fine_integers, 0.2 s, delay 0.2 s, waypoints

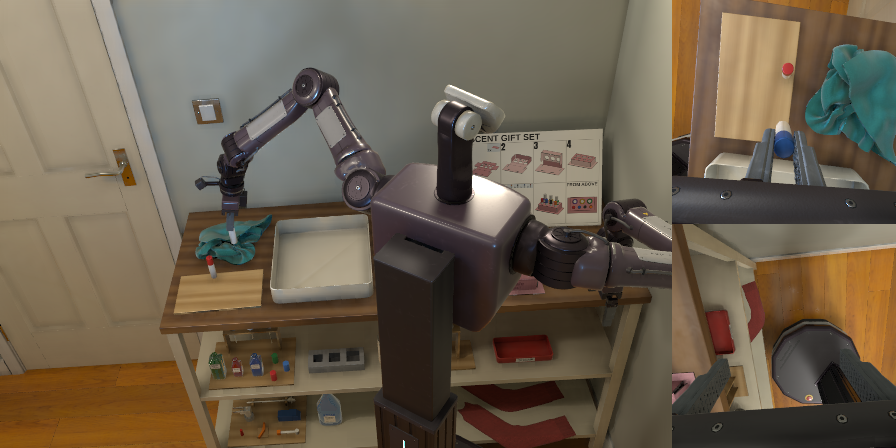R 359 -256 145, 0 0 -100, -81 -58 -1, 110. L 73 732 210, -13 16 -98, 78 63 0, 17. Base. Camera -945 -507 1440, 60 50 -63, 58 -81 -9
35892,-25598,14519,-27902,14335,-48,10985,7251,73152,20963,-12674,-26638,-1285,1725,0,0,0

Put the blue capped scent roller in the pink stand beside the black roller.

35847,-25646,14489,-27899,14332,-40,10985,7497,73498,20760,-12526,-26690,-1297,942,-7,11,2
